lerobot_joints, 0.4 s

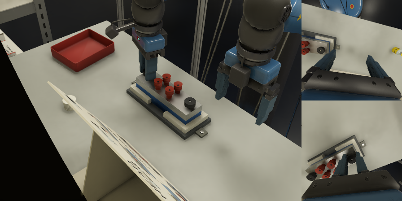R joints -22 6 96 0 -102 -138, 441 -67 73, 0 0 -100, -33 -94 0, 27. L joints -1 0 113 0 -114 1, 424 207 130, 0 0 -100, 0 100 0, 94. Torso joints 819. Base. Camera 920 455 608, -51 -54 -67, -73 68 1
{"right_j1.pos": -22.3, "right_j2.pos": 5.7, "right_j3.pos": 96.4, "right_j4.pos": 0.0, "right_j5.pos": -102.3, "right_j6.pos": -138.2, "right_grip.pos": 29, "left_j1.pos": -1.5, "left_j2.pos": 0.2, "left_j3.pos": 113.3, "left_j4.pos": 0.0, "left_j5.pos": -113.6, "left_j6.pos": 1.5, "left_grip.pos": 100, "t1.pos": 819.0, "forward.pos": 0.0, "left.pos": 0.0, "turn_left.pos": 0.0}

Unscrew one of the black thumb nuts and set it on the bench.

{"right_j1.pos": -22.5, "right_j2.pos": 5.6, "right_j3.pos": 96.5, "right_j4.pos": 0.0, "right_j5.pos": -102.3, "right_j6.pos": -145.0, "right_grip.pos": 23, "left_j1.pos": -1.5, "left_j2.pos": 0.2, "left_j3.pos": 113.3, "left_j4.pos": 0.0, "left_j5.pos": -113.6, "left_j6.pos": 1.5, "left_grip.pos": 100, "t1.pos": 819.0, "forward.pos": 0.2, "left.pos": 0.0, "turn_left.pos": 0.0}
